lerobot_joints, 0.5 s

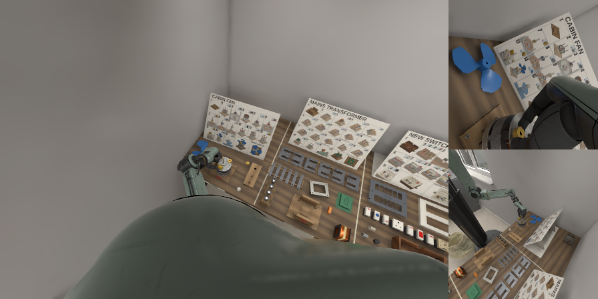R joints -1 4 89 -40 -69 29, 567 -121 109, -16 -38 -91, 88 -48 5, 6, tips 20 39 148, 21 75 150, 9 53 79, -13 50 70. Torso joints 834. Base. Head -17 57. Camera 97 -21 1001, 52 -16 -84, -30 -95 0
{"j1.pos": -1.3, "j2.pos": 3.7, "j3.pos": 88.5, "j4.pos": -39.9, "j5.pos": -68.7, "j6.pos": 29.4, "grip.pos": 5, "thumb_x.pos": 19.9, "thumb_y.pos": 38.9, "thumb_z.pos": 148.4, "index_x.pos": 20.8, "index_y.pos": 75.2, "index_z.pos": 150.3, "middle_x.pos": 8.7, "middle_y.pos": 53.3, "middle_z.pos": 79.2, "ring_x.pos": -13.5, "ring_y.pos": 50.1, "ring_z.pos": 70.3, "t1.pos": 834.2, "forward.pos": 0.0, "left.pos": 0.0, "turn_left.pos": 0.0, "pan.pos": -17.3, "tilt.pos": 57.3}

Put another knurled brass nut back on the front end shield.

{"j1.pos": -3.7, "j2.pos": 14.0, "j3.pos": 75.3, "j4.pos": -45.2, "j5.pos": -86.7, "j6.pos": 53.1, "grip.pos": 0, "thumb_x.pos": 20.7, "thumb_y.pos": 45.0, "thumb_z.pos": 146.4, "index_x.pos": 21.9, "index_y.pos": 66.3, "index_z.pos": 148.3, "middle_x.pos": 7.7, "middle_y.pos": 53.3, "middle_z.pos": 78.2, "ring_x.pos": -13.5, "ring_y.pos": 50.8, "ring_z.pos": 69.6, "t1.pos": 834.2, "forward.pos": 0.1, "left.pos": 0.0, "turn_left.pos": 0.0, "pan.pos": -17.4, "tilt.pos": 57.3}
